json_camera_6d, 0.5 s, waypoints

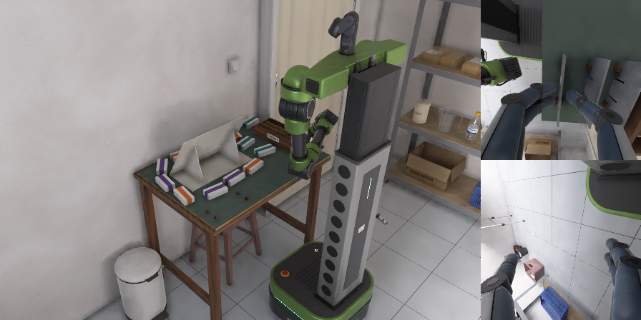R 713 350 2410, 55 82 12, -62 32 72, 126, tips 0 -75 146, 12 74 147, -12 74 147. L 395 -50 2425, 0 83 55, -70 -39 59, 15, tips 0 17 146, 12 -16 147, -12 -16 147. Base. Camera 2168, 0 -83 -55
{"right": {"position": [0.713, 0.350, 2.410], "rotation": [-0.555, 0.470, -0.686, -0.621, 0.315, 0.718], "gripper": 0.126, "thumb": [0.000, -0.075, 0.146], "index": [0.012, 0.074, 0.147], "middle": [-0.012, 0.074, 0.147]}, "left": {"position": [0.395, -0.050, 2.425], "rotation": [-0.711, 0.391, -0.584, -0.703, -0.391, 0.594], "gripper": 0.015, "thumb": [0.000, 0.017, 0.146], "index": [0.012, -0.016, 0.147], "middle": [-0.012, -0.016, 0.147]}, "base": [0.000, 0.000, 0.000]}

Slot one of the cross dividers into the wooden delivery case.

{"right": {"position": [0.713, 0.350, 2.410], "rotation": [-0.555, 0.470, -0.686, -0.620, 0.315, 0.718], "gripper": 0.126, "thumb": [0.000, -0.075, 0.146], "index": [0.012, 0.074, 0.147], "middle": [-0.012, 0.074, 0.147]}, "left": {"position": [0.395, -0.050, 2.425], "rotation": [-0.711, 0.392, -0.583, -0.703, -0.392, 0.594], "gripper": 0.000, "thumb": [0.000, 0.005, 0.146], "index": [0.012, -0.004, 0.147], "middle": [-0.012, -0.007, 0.147]}, "base": [0.000, 0.000, 0.000]}
